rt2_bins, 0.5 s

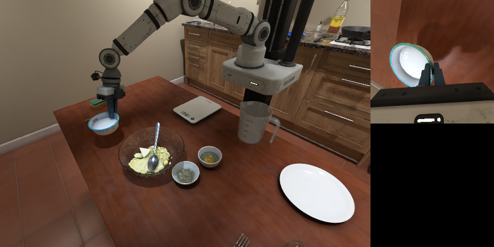R 811 -149 117, 29 12 -95, -83 -46 -31, 7. Camera 964 516 532, -50 -61 -62, -76 65 -3

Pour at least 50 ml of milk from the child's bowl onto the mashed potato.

0 75 194 140 118 135 176 255
